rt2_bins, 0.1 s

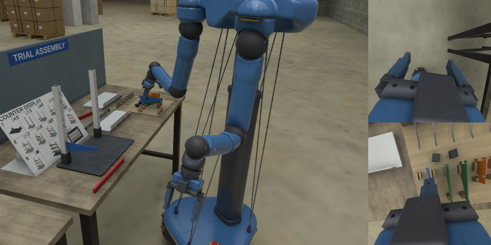R 122 -693 841, 23 -23 -95, -71 -70 0, 2. L 462 396 860, 31 14 -94, 51 -86 4, 94. Base. Camera 855 1041 1537, -47 -77 -42, -86 50 4

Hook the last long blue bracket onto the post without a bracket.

0 140 140 131 128 128 128 254 128 128 128 128 128 128 0 128 128 128
